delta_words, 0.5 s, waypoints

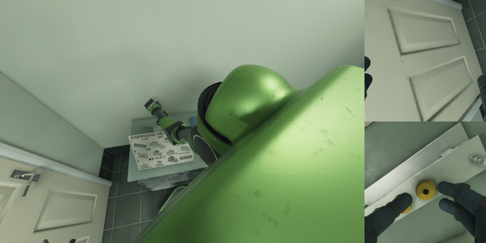R -155 868 573, -2 100 0, -97 -2 24, 31, tips 0 -25 145, 12 24 147, -12 24 146. L -570 809 -164, -65 71 28, 65 71 -27, 126, tips 0 75 145, 12 -74 147, -12 -74 147. Base. Head -52 55. Camera 960, 0 82 57, 100 0 0

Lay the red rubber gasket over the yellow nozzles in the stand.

R right 60 up 40 away 10 ccw 16 tipright 1 open 11t500491500i500509499m500508500 L right 1 up 1 tipaway 0 B500500501 E500500
